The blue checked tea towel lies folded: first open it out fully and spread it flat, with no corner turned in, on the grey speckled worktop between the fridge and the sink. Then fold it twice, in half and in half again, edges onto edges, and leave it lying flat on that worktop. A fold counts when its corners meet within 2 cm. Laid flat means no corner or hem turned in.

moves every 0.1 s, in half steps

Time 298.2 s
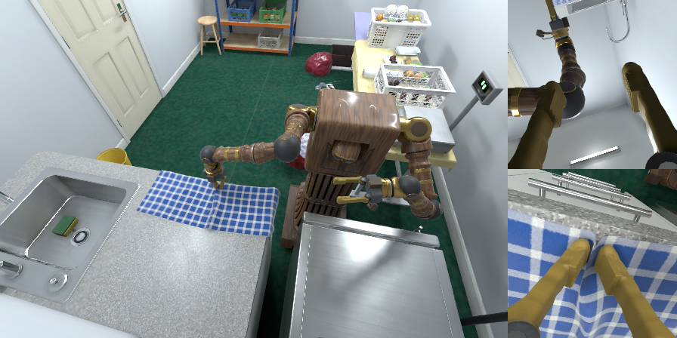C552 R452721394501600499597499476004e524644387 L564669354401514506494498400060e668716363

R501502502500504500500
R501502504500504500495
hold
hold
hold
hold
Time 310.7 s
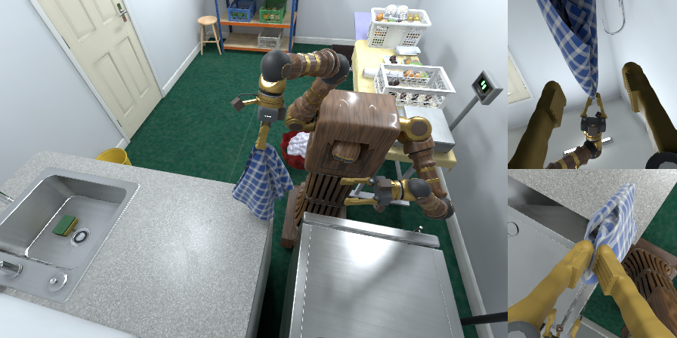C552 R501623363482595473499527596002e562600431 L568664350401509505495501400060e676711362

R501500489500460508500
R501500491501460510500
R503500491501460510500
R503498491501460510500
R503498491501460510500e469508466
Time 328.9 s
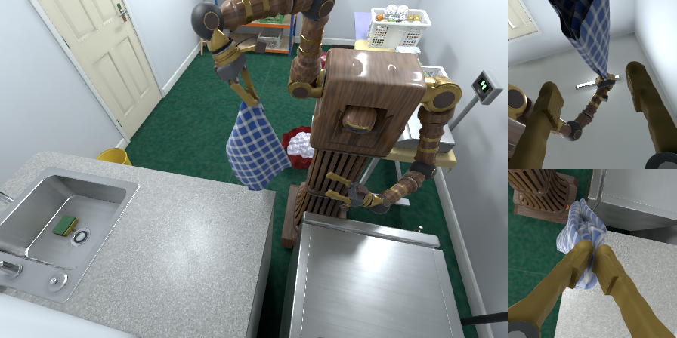C552 R497600384542590487474499404002e541552433 L562679368410462521477500403066e674703403

hold
hold
hold
hold
hold
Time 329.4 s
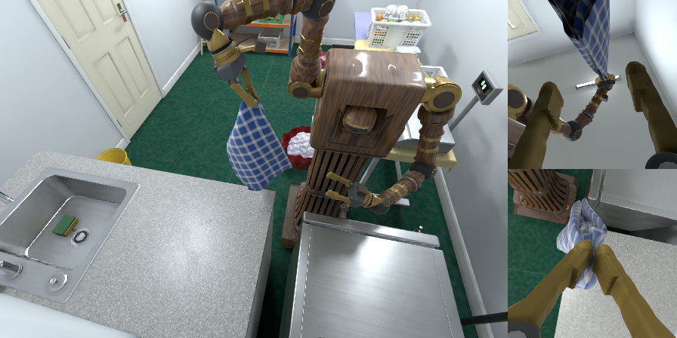C552 R497600384542590487474499404002e541552433 L562679368410462521477500403066e674703403

hold
hold
hold
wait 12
L474492523501490502500
L445486544499480504503
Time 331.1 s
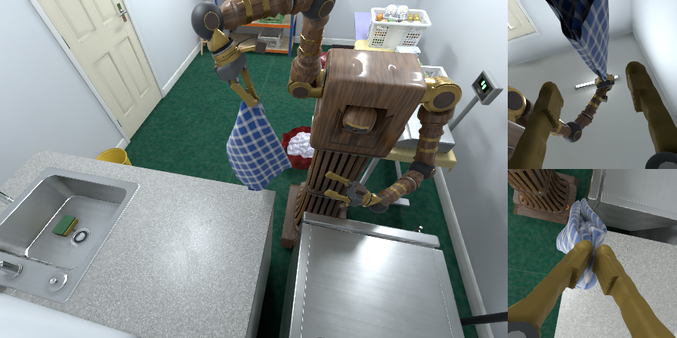C552 R497600384542590487474499404002e541552433 L560678369409462518480500402066e673703404

L423480561500472506500
L416478566500468508504
L416478566500468508500
L416478561502470506500
L426476544501478504500
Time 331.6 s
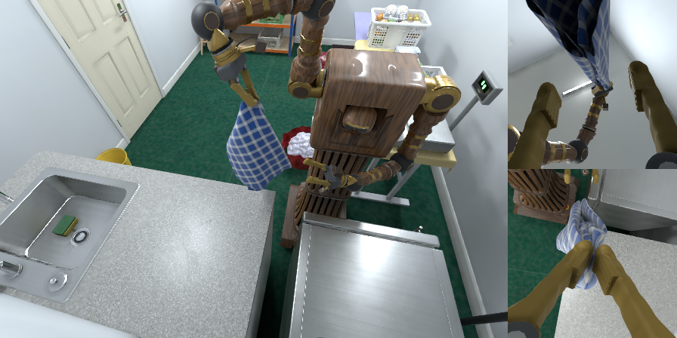C552 R497600384542590487474499404002e541552433 L544674381410457500500500400071e660709419

L436474524
L444474509
L451476503
L467482502
L484490503
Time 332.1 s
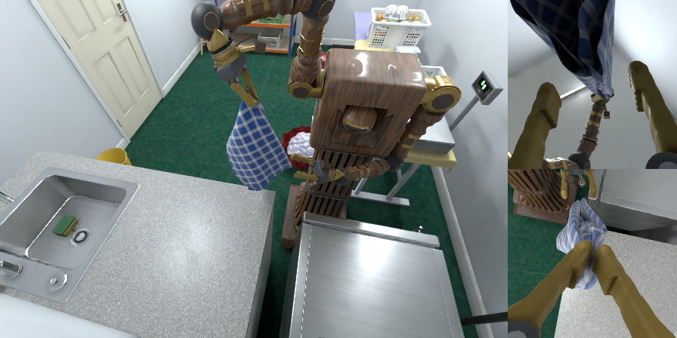C552 R497600384542590487474499404002e541552433 L531669383410456495505500400071e649708420

hold
hold
hold
hold
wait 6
L489488505500508500500
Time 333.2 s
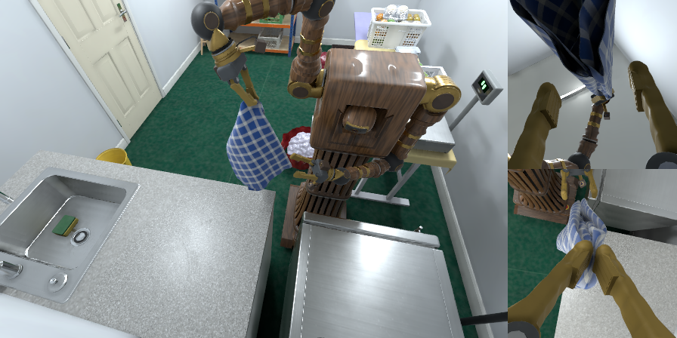C552 R497600384542590487474499404002e541552433 L531669383410456496505500400071e649708419

L480480508500514500500
L480480508500514500500
L487488506e485486450
L495494506e494488454
L491488505498508501500
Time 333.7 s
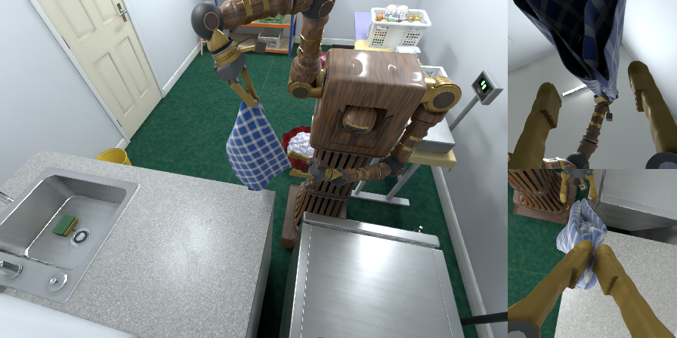C552 R497600384542590487474499404002e541552433 L528666384410456502498500400071e647706412

L481480508498514501500
L473476508500514500500
L471480509
L473482508
L475486508499502498487
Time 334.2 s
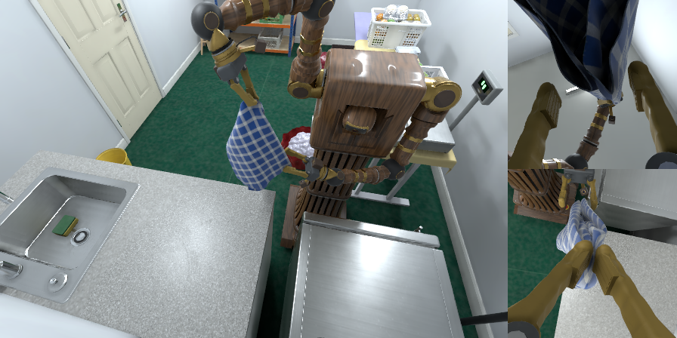C552 R497600384542590487474499404002e541552433 L522662385411456508491500400071e643703405

L483490505498500499500
L490494503496498499474
hold
L501498502496498501484
hold
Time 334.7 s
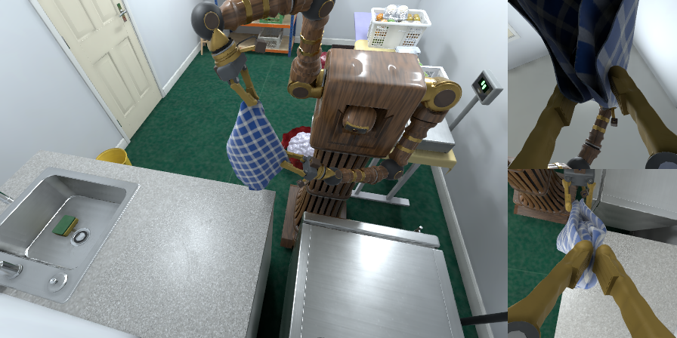C552 R497600384542590487474499404002e541552433 L520662385411456508492498400034e641702404

L501498504496498499490
L501498504496498499490
L501498504496498499490
L501500504498498501491
L501500504498498501493
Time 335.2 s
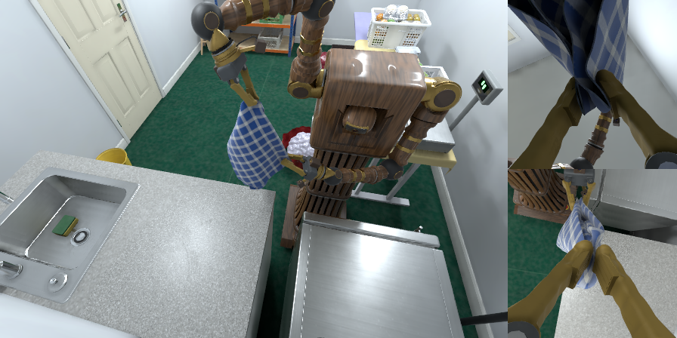C552 R497600384542590487474499404002e541552433 L520661385410456508493496400010e641702404

L501500504496500501495
L501498504496500499500
Le492490481
hold
hold
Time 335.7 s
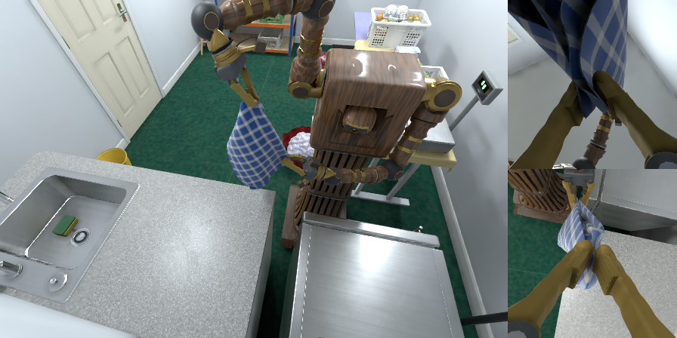C552 R497600384542590487474499404002e541552433 L520662385410456509493494400004e641702404

hold
hold
hold
hold
L503500503
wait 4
R477498515498502492500 L500486506500500492500
R456496526495502485500 L501472510499502482500
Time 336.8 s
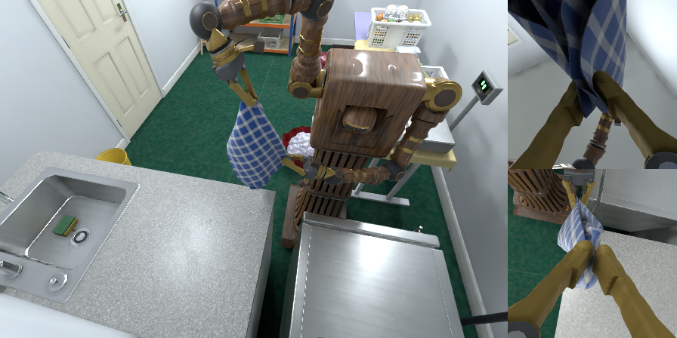C552 R496600384543589487473499404002e540552434 L521661385410457508493495400004e642702402

R439496533494504479500 L500462513499504475500
R437498534493506477500 L500460513498504471500
R441500533493506477500 L502460512498504471500
R445502534493508477500 L504460513498504471500
R447506533491508478500 L502460512497504470500
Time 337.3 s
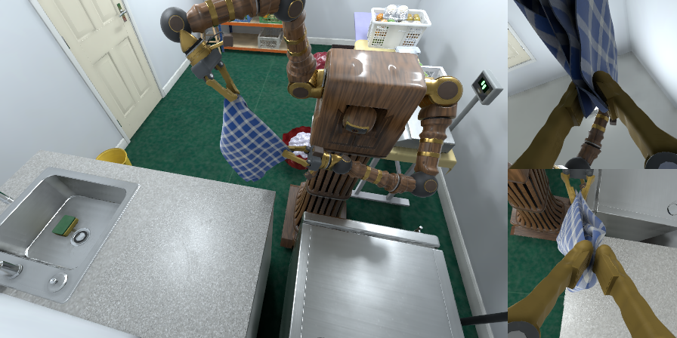C552 R482600391557579480469499405002e523554438 L521653387403477512489496401004e647679370

R447508533491510478500 L500460513497504470500
R451510532491510478500 L500460513497504470500e489318422
R454512533491510478500 L502460512497504470500e489314443
R457514532491512478500 L502458512497504470500e485318465
R457516530491512478500e421542508 L502460514497504470500e489324485
